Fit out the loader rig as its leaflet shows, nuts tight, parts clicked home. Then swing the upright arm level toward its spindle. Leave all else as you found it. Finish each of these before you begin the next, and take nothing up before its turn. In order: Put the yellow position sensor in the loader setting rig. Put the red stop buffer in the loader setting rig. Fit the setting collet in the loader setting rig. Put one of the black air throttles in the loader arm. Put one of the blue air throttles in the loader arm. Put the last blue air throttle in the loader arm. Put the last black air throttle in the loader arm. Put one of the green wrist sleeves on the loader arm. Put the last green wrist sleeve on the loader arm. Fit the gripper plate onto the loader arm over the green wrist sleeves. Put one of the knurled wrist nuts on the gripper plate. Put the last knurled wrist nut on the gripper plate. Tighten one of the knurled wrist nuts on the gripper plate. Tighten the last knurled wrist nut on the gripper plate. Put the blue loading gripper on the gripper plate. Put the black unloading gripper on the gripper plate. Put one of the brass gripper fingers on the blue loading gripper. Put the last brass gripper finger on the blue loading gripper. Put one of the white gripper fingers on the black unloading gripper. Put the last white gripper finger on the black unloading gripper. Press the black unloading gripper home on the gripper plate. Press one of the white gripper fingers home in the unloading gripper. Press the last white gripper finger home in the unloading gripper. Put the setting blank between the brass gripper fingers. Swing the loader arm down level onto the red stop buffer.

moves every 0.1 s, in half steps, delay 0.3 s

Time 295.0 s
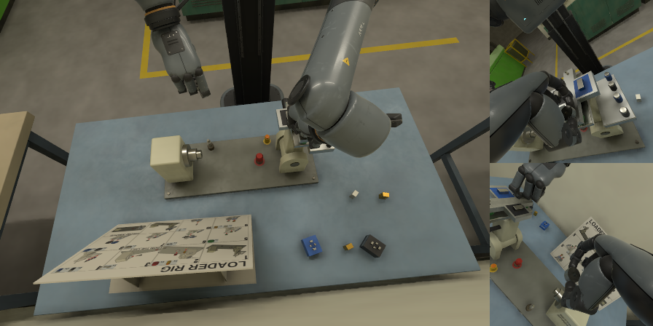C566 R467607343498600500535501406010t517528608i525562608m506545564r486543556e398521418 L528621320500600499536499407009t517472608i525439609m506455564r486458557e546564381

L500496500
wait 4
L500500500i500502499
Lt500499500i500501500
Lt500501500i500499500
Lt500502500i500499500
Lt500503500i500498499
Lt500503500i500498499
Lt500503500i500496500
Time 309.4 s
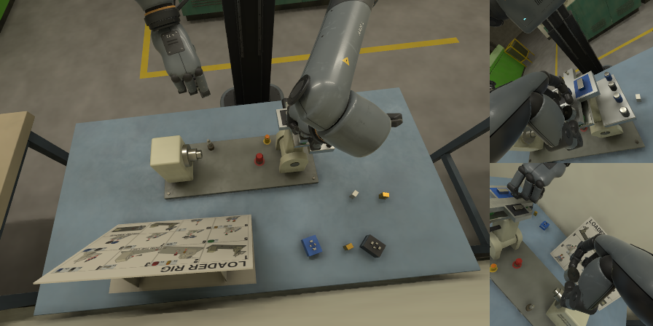C566 R467607343498600500535501406010t517527608i525562609m506545564r486543556e398521418 L528621320500600498536499407016t517476608i526431609m506457575r487460566e545564381

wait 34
Rt502505498
hold
hold
hold
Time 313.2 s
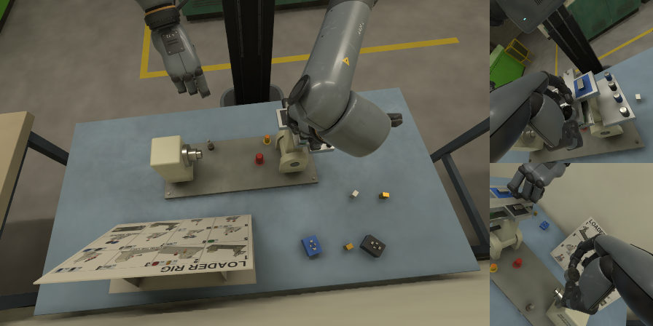C566 R467607343498600500535501406010t517528608i525562609m506545564r486543556e398521418 L528621320500600498536499407016t517476608i526431609m506457575r487460566e545564381

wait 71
Rt500505498i500495497
hold
hold
hold
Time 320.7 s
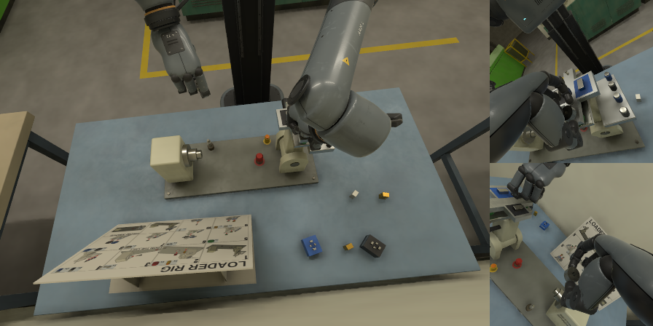C566 R467607343498600500535501406010t518528608i525563609m506545564r486543556e398521418 L528621320500600498536499407016t517476608i526431609m506457575r487460566e545564381

hold
hold
hold
hold
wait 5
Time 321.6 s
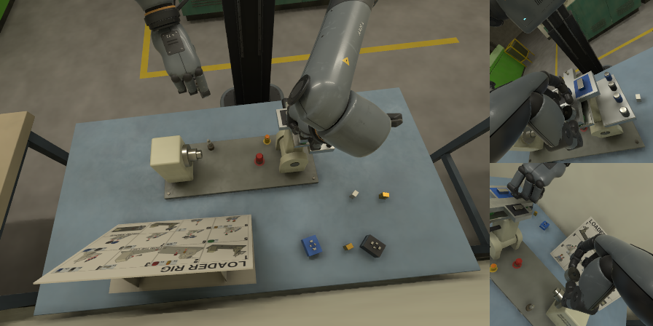C566 R467607343498600500535501406009t517528608i525562608m506545564r486543556e398521418 L528621320500600498536499407016t517476608i526431609m506457575r487460566e545564381

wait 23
Rt502505498
hold
hold
hold
hold
hold
hold
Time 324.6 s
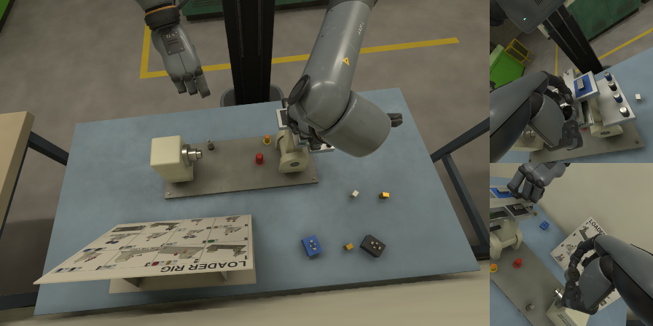C566 R467607343498600500535501406009t517528608i525563608m506545564r486543556e398521418 L528621320500600498536499407016t517476608i526431609m506457575r487460566e545564381

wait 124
Rt502505498i499496499
hold
hold
hold
hold
hold
hold
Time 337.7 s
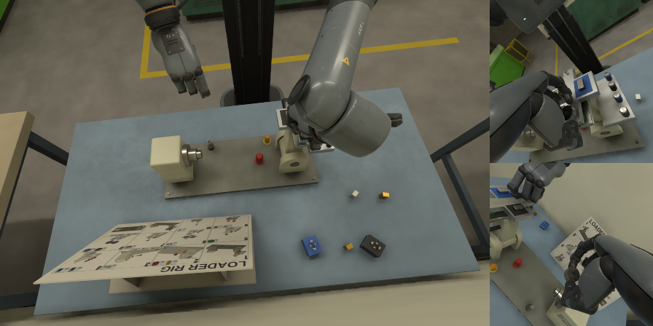C566 R467607343498600500535501406009t518528607i525563609m506545564r486543556e398521418 L528621320500600498536499407016t517476608i526431609m506457575r487460566e545564381

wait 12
Ri500494497
hold
hold
hold
hold
hold
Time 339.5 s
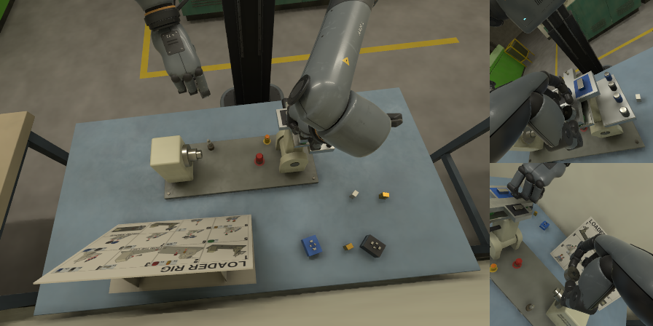C566 R467607343498600500535501406009t518528607i525563609m506545564r486543556e398521418 L528621320500600498536499407016t517476608i526431609m506457575r487460566e545564381

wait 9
Rt500504499
hold
hold
hold
hold
hold
hold
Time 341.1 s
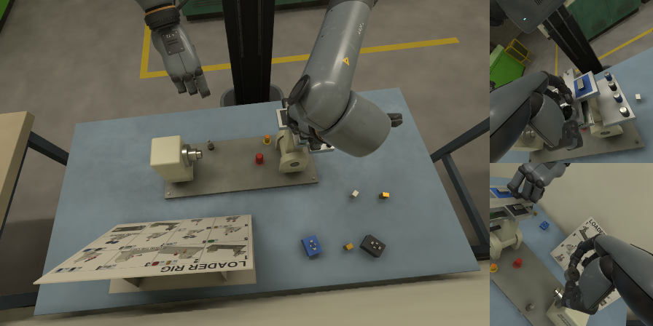C566 R467607343498600500535501406009t517528608i525563609m506545564r486543556e398521418 L528621320500600498536499407016t517476608i526431609m506457575r487460566e545564381

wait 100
L500498500500502500500e496496500
hold
L500498500500502500500
hold
hold
Lt501497500i500503500
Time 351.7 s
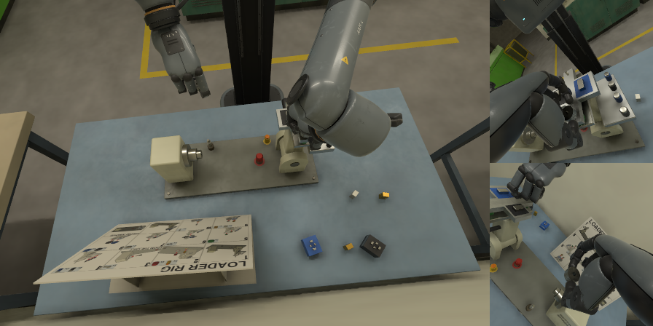C566 R466607343498600500534501406009t517528608i525563609m506545564r486543556e398520418 L528621320500600498535498406016t517476608i526431609m506457575r487460566e545564381

Lt500495500i499505500
Li499505500
Li500505500
Lt500503500i499505500
Lt500502499i500501499
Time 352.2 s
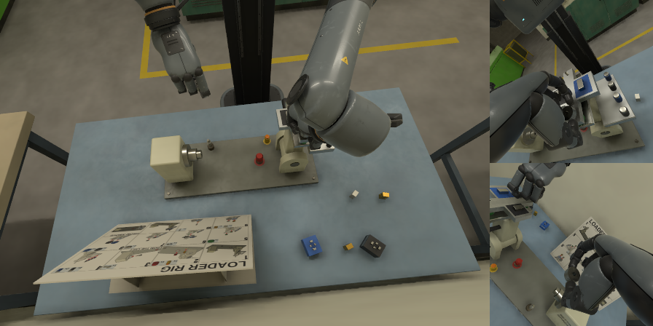C566 R467607343498600500535501406009t517528608i525563609m506545564r486543556e398520418 L528620320500600498535498406011t517473608i526435609m506457575r487460566e545564381

Lt501499498i500502498m500500499r500500499
Li500502498m500500497r500500497
hold
Lt500498500i500503499m500500497r500500497
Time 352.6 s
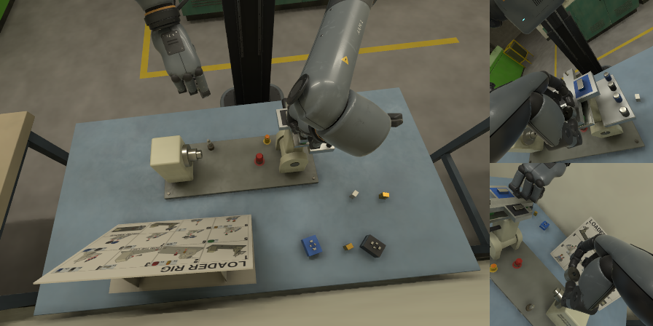C566 R467607343498600500535500406009t517528608i525563609m506545564r486543556e398520418 L528620320500600498535498406011t517474608i525438609m506457575r487460566e545564381

Lt500499500m500500497r500500497
Lm500500497r500499498
hold
hold
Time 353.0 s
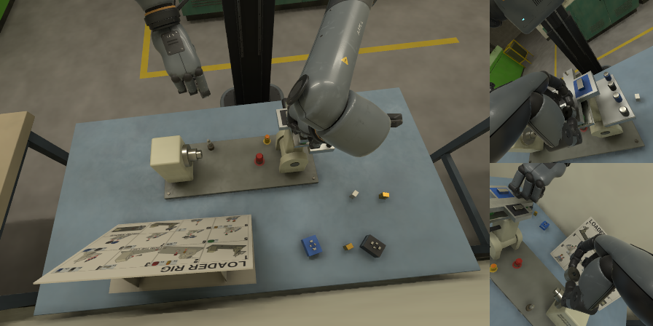C566 R467607343498600500535501406009t517528608i525563609m506545564r486543556e398520418 L528621320500600498535498406009t518472607i525438609m506456571r487460563e545564381

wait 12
L499498502500504500500
L500498500498506499500
hold
L500496500
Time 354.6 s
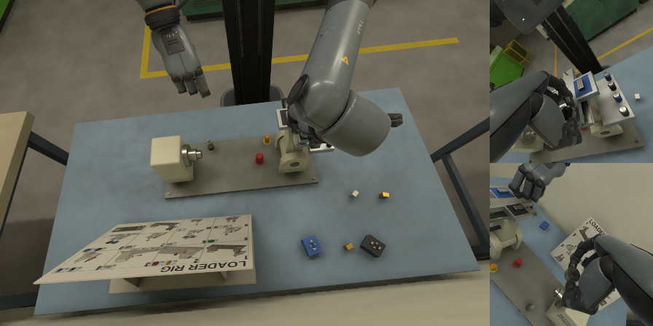C566 R467607343498600500535501406009t517528608i525563609m506545564r486543556e398520418 L528620320500600498533498406008t518472607i525438609m506456569r487459561e545564381

hold
Lt500498499m500500499r500500499
Li500504498m500499498
Lr500499498
Lt500498499i500505497m500500497r500499498
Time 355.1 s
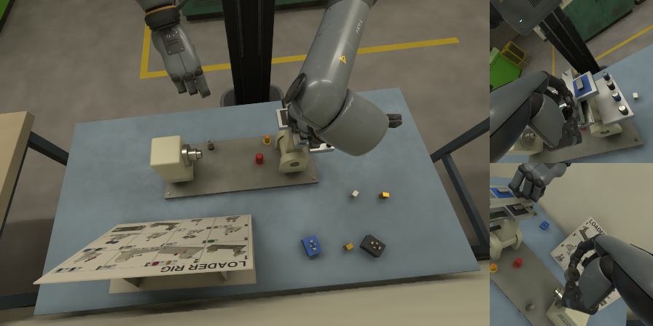C566 R467607343498600500535501406009t517528608i525563609m506545564r486543556e398520418 L528620319500600497532498405008t518472607i525438609m506456567r487459560e546564381

Lm500500497r500499497
Lt500497499i500507497
hold
Lm500499499
L500500500r500500499
hold
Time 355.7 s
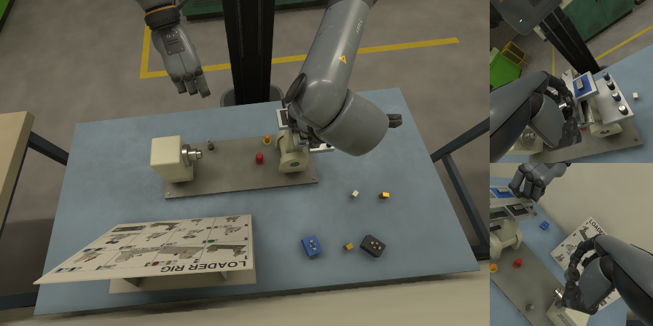C566 R467607343498600500535501406009t517528608i525563609m506545564r486543556e398520418 L528620319500600497532498405008t518471607i525438610m506455564r486457557e546564381

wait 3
Lt500498500i500503499
Lt501500500i500501500
Lt500501500i500499500
Lt500502500i500498500
Lt499503500i500498499
Lt500503500i500497500
Lt500503500i501494499m500501504r500501504
Lt500501500i500496500m500502507r500502506
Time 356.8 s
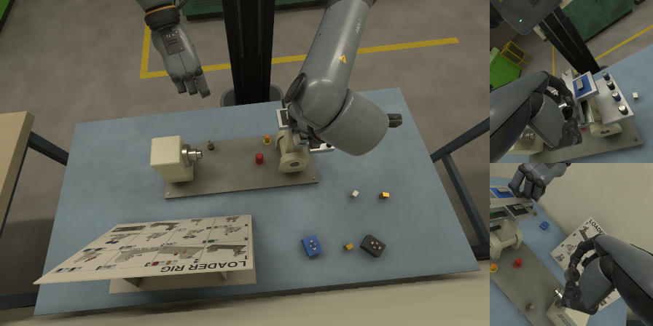C566 R467607343498600500534501406009t517528608i525563609m506545564r486543556e398520418 L528620319500600497532497405012t518474607i526436610m506455564r486458556e545564381

Lm500502507r500502508
Lm500500506
Rt502504498 Lm500499504r500500504
Lm500499503
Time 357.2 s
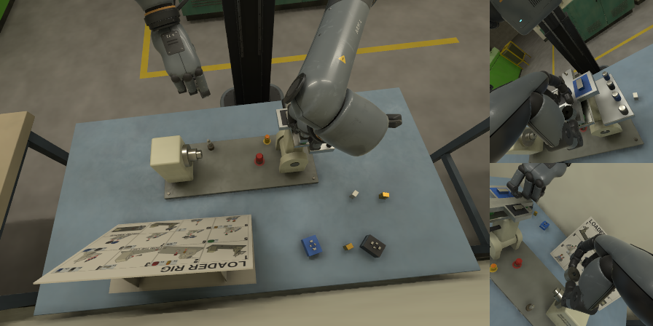C566 R466607343498600500534501406009t517528608i525563609m506545564r486543556e398520418 L528620319500600497532497405015t517476607i526431609m506457570r487460562e545564381

Lm500500502
hold
hold
hold
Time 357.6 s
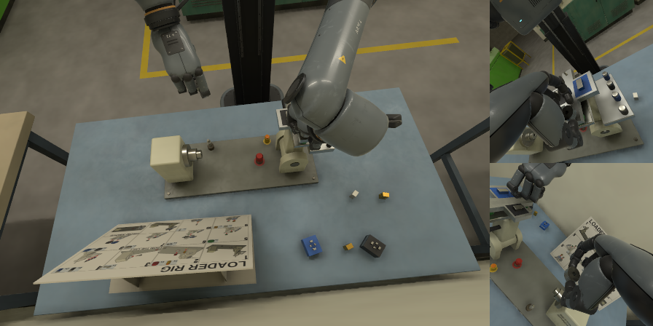C566 R466607343498600500534501406009t518528607i525563609m506545564r486543556e398520418 L528620319500600497532498405016t517476607i526431609m506456574r487460566e545564381

hold
L500494500t500505500i501496499
L500490500
Re502500501 L500486500i500497500e507484500
L500482500500496500500
L500480500500488500500
L497482501502478501500
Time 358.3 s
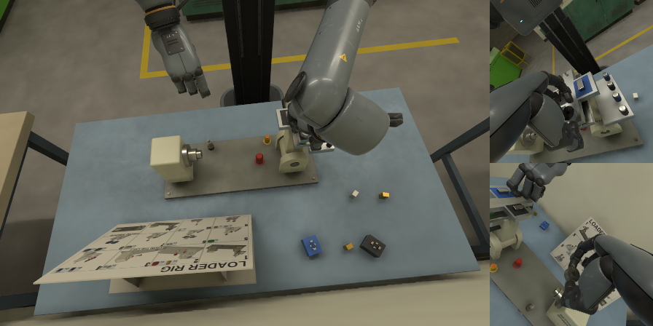C566 R466607343498600500535501406009t518528607i525563609m506545564r486543556e398520418 L528619319500600497532498405021t517480607i526427609m506456575r487460566e546563381

L497484501502472501500
L497486501501470503500e545484498
Re501500498 L497488501501474503500
L497488501502480501500e528490500
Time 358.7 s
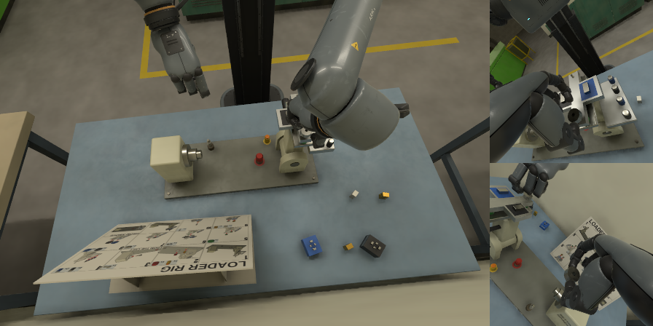C566 R466607343498600500535501406009t518528607i525563609m506545564r486543556e398520418 L528615319500600498543498410022t517480607i526427609m506456575r487460566e553560380

L497492501502488501500
hold
hold
hold
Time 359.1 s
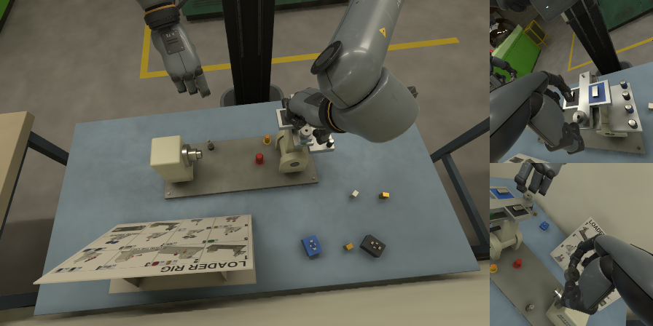C566 R466607343498600500534500406009t518528607i525563609m506545564r486543556e398520418 L527613319500600499558499418022t517480607i526427609m506456575r487460566e560557381

hold
hold
L501500498500482500500
L501500498500458500500
L504500498500434500500
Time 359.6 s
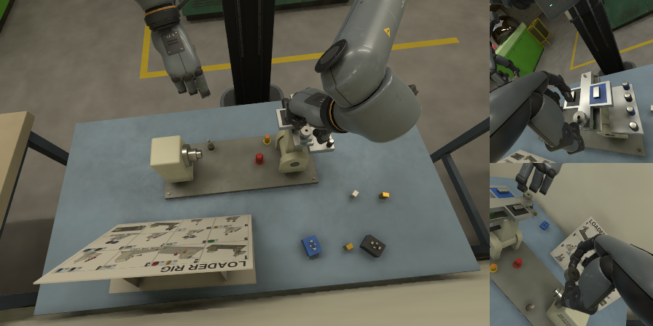C566 R466607343498600500535501406009t518528607i525563609m506545564r486543556e398520418 L527613319500600499559499419022t517480607i526427609m506456575r487460566e560557381

L505500499499416502500e611474532
L504500500499410502500
L503498502499408502500
L502496501499406502500e581454552
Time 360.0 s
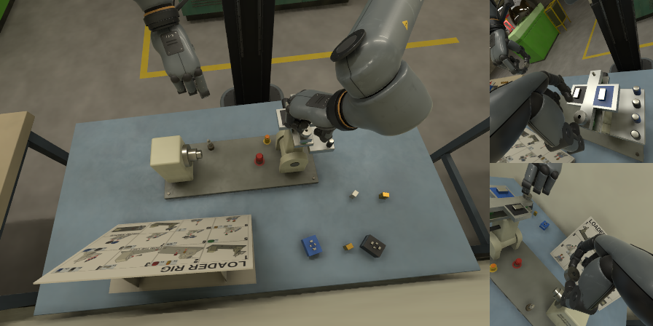C566 R466608343498600500534501406009t518528607i525563609m506545564r486543556e398520418 L527613318501600499584499446022t517481607i526427609m506456575r487460566e577554385

L503498499499406502500
L503500499499410502500e537432547
Rt500504499 L502500501499414502500
L501498503497426501500
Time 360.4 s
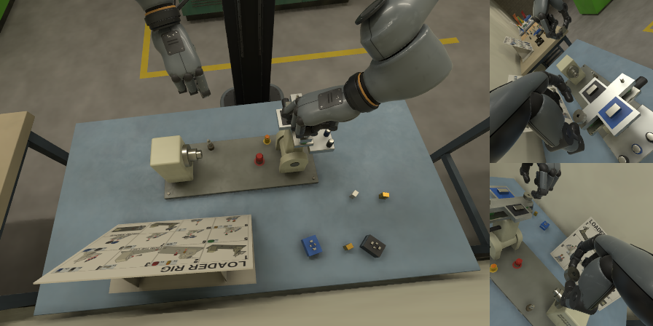C566 R467607343498600500535501406009t518528607i525563609m506545564r486543556e398520418 L529613318502600500599498512022t517481607i526427609m506456575r487460566e594545395

L499500502497436501500e465412521
L499500502499444502500
L499500502500450500500e405402512
L503498499498462499500e396416512
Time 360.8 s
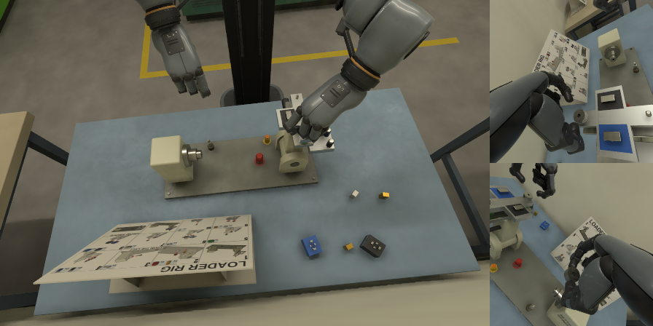C566 R467607343498600500535501406009t518528608i525563609m506545564r486543556e398520418 L529613318502600500579499561022t517481607i526427609m506456575r487460566e595533401

L505494499498470499500e436452511
L502498504500472500500
L503500502500472500500
L505500499499472502500e539524497
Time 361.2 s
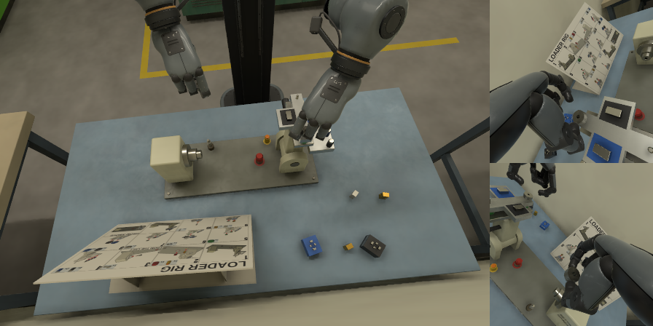C566 R466608343498600500534501406009t517528608i525563609m506545564r486543556e398520418 L530613318501600500552499585022t517481607i526427609m506456575r487460566e578514403

L501500498499472502500e533524496
L499500502500456500500e533532491
L498500503500430500500e528542484
L501498503500424500500e508536479
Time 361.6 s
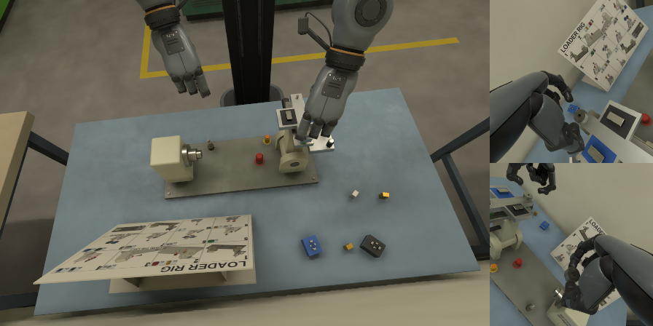C566 R467607343498600500535501406009t517528608i525563609m506545564r486543556e398520418 L531613319501600500531499595022t517481607i526427609m506456575r487460566e583516403

L501498503500440500500
L499500502501464498500
L499500502501484498500
hold
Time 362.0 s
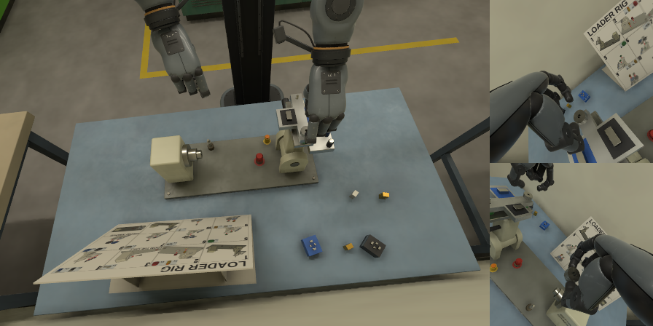C566 R467608343498600500535501406009t517528608i525563609m506545564r486543556e398521418 L531613319500600501484499599022t517481607i526427609m506456575r487460566e585522400

hold
hold
L500500500t500501501i500498502
Lt500506508i501491510
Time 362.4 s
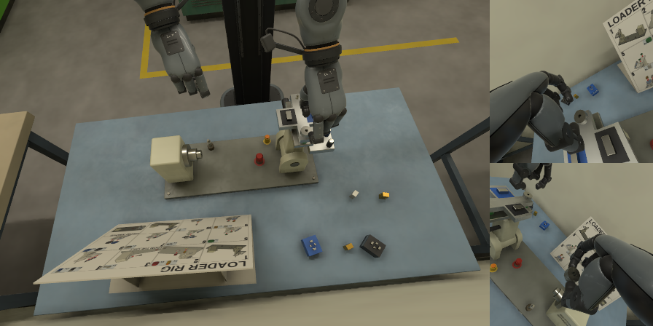C566 R466607343498600500535500406009t517528608i525563609m506545564r486543556e398521418 L530613320500600501472499596022t517481607i526427609m506456575r487460566e583522399

Lt499517515i501479515
Lt500525513i502474511
Lt500525506i502480504
hold
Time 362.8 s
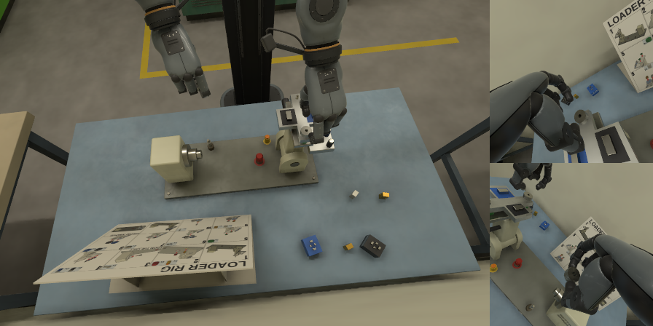C566 R466607343498600500535501406009t517528608i525563609m506545564r486543556e398521418 L530613320501600501473499596030t517484613i527420617m506456575r487460566e583522399

Li500497499
Lt500502499
hold
hold
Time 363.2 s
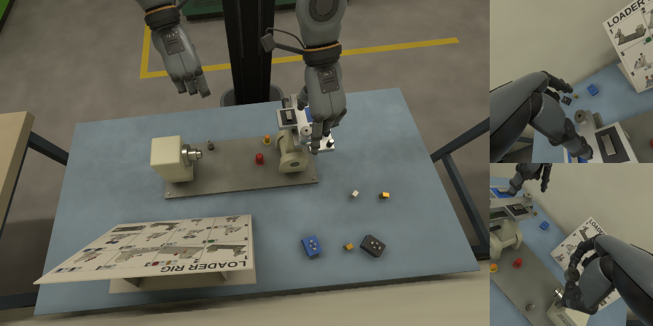C566 R467607343498600500535501406009t517528608i525563609m506545564r486543556e398521418 L530613320501600501473499596068t517511622i529397624m506456575r487460566e583522399

hold
L500502500t500493502i500499500
L500504500t500486502i499505500
L500508500t500482501i499511500
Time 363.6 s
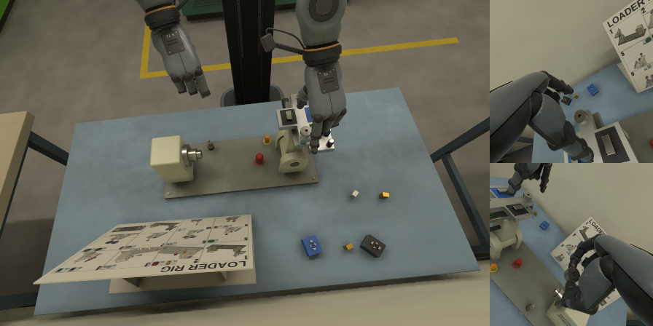C566 R467607343498600500535501406009t517528608i525563609m506545564r486543556e398521418 L530613320501600501473499596069t517513622i529398625m506456575r487460566e583522399

L500510500i499511500
L500510500t500489500i499510500
L500510500t500491500i499511500
L500510500t500491500i499511500
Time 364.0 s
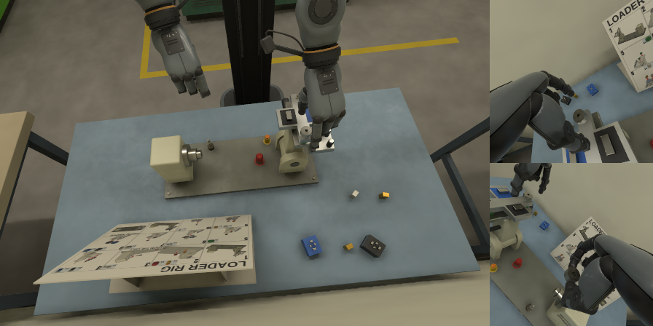C566 R467607343498600500534501406009t517528608i525563609m506545564r486543556e398521418 L530614320501600501473499596046t517495623i528409625m506456575r487460566e583523398

L500510500i499511500
L500508500t500498500i500505500
L500506500t500499500i500504499
Lt500498500
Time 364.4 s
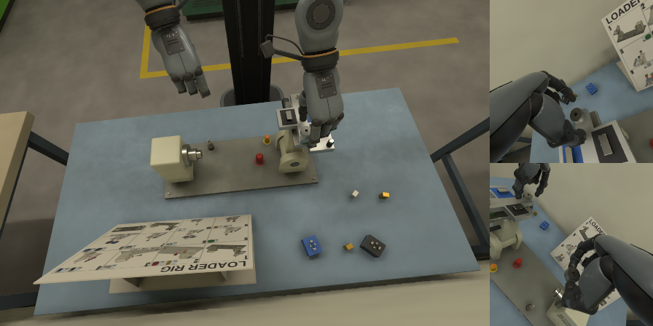C566 R467607343498600500534501406009t517528608i525563609m506545564r486543556e398521418 L530616319501600501473499596029t517485623i526422625m506456575r487460566e583524398

Lt500497500i500502500
Lt500498500i500503500m500500499
Li500500501m500500501
Lt500497500i500502500m500500499
Lt500499500i500499500m500500501
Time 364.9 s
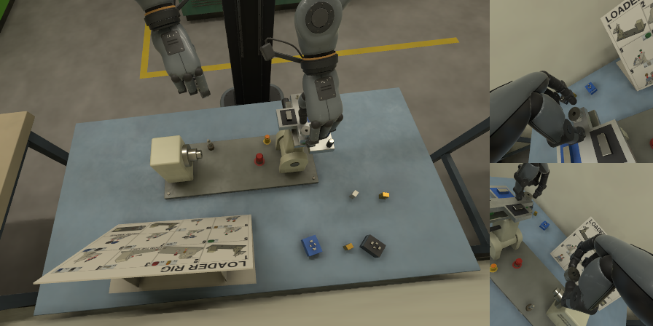C566 R467607343498600500535501406009t517528608i525563609m506545564r486543556e398521418 L530617319501600501473499596025t517482623i526426625m506456575r487460566e583525397

hold
L499500502e523524497
Le542550495
Le548564493
L503500499e544568496
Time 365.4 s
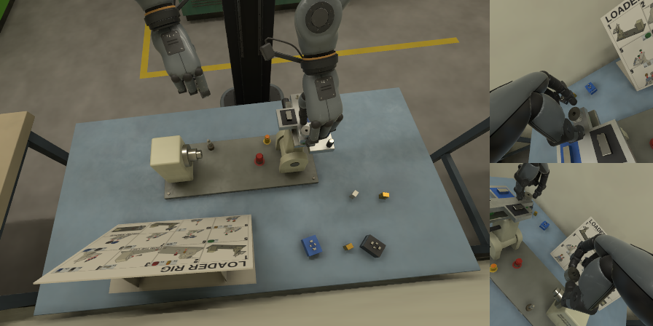C566 R466607343498600500535501406009t517528608i525563609m506545564r486543556e398521418 L530617319501600501473499596023t517481623i526426625m506456575r487460566e583525397

Le539568497
Le532570497
Le526570499
Le524574502
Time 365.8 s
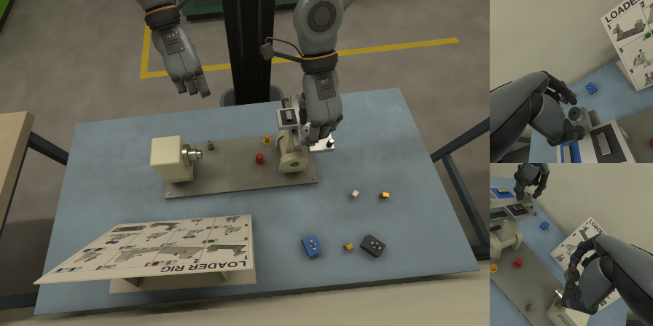C566 R467607343498600500534501406009t517528608i525563609m506545564r486543556e398520418 L530617320501600501473499596023t517481623i526426625m506456575r487460566e594541396

Le518574501
Le518596501
Re501502498 L502504501500500500500e510592503
L500500500e501580505
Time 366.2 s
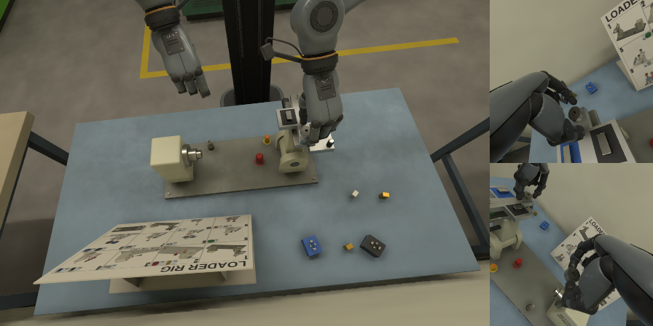C566 R467607343498600500535500406009t517528608i525563609m506545564r486543556e398520418 L530617319501600501473499596023t517481623i526426625m506456575r487460566e598555395

Le496564502
hold
hold
hold
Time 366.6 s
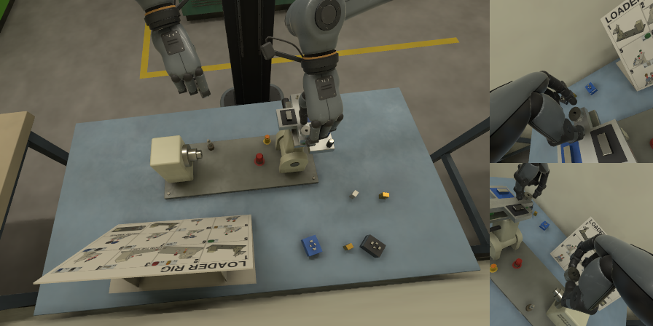C566 R467607343498600500534501406009t517528608i525563609m506545564r486543556e398520418 L530617319500600501473499596023t517481623i526426625m506456575r487460566e599572396

hold
Lt500499500i500501500
R500500500 Lt500496500i500505500
L498500499
Lt500496500i500505500
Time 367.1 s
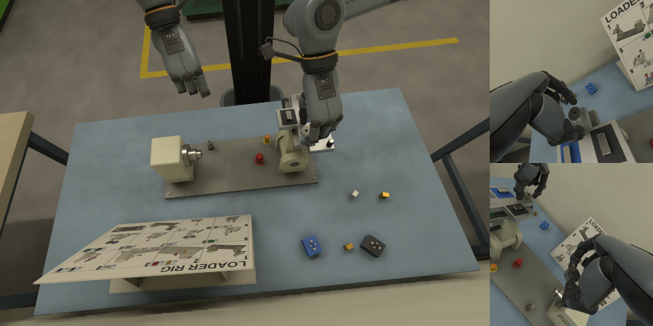C566 R467607343498600500535500406009t517528608i525563609m506545564r486543556e398521418 L530617320501600501473499596023t517481623i526426625m506456575r487460566e599573396

Lt500496500i500505500
Li500505500
Lt500496500i500505500
Lt500496500i500505500
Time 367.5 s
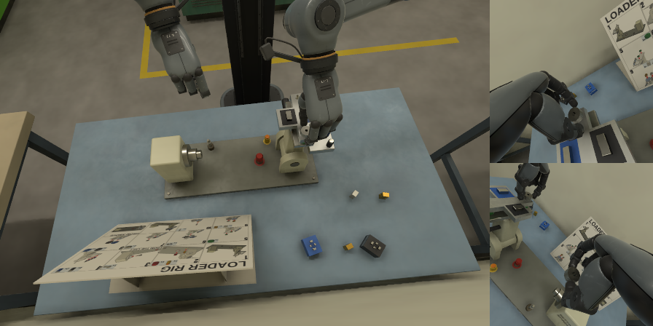C566 R466608343498600500535501406009t517528608i525563609m506545564r486543556e398521418 L530617319501600501473499596015t517476623i525433625m506456575r487460566e599573396

Lt500496500i500501500
Lt500497499i500504498m500500499
L499500502499502502500t500493498i499509497m500500497r500500498
L500500500499514502500t501489497i499513496r500500497
L500502500500528500500m500500497
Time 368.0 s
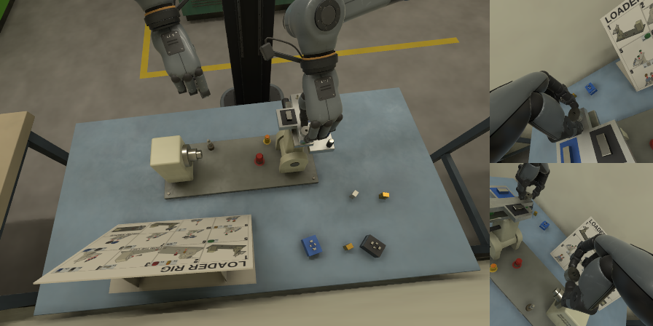C566 R466607343498600500535501406009t517528608i525563609m506545564r486543556e398521418 L530617319501600501473499596011t517473624i525436625m506456575r487460566e599573396

L502502501500546500500t501491498i499510497m500500497r500500497
L502502501500560500500t501490498i499511497m500500497r500500497
L501504498500564500500m500500497
L501504498500566500500i499512496m500500497r500500497
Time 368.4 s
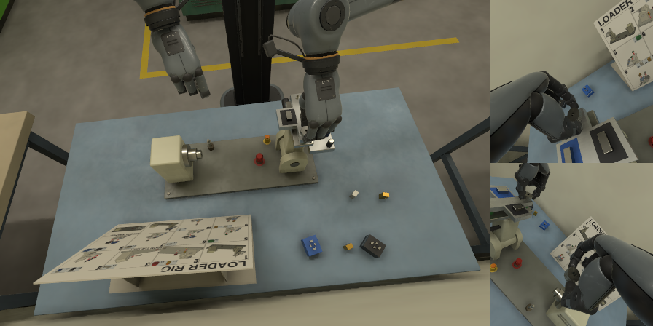C566 R466608343498600500535501406009t517528608i525563609m506545564r486543556e398521418 L530617319500600501488499599009t517472623i525437625m506456572r487460563e602573399

L501504498500566500500t502489497i499511496m500500497
L501504498500564500500
L501502498500564500500m500500497r500499498
L501502498500566500500
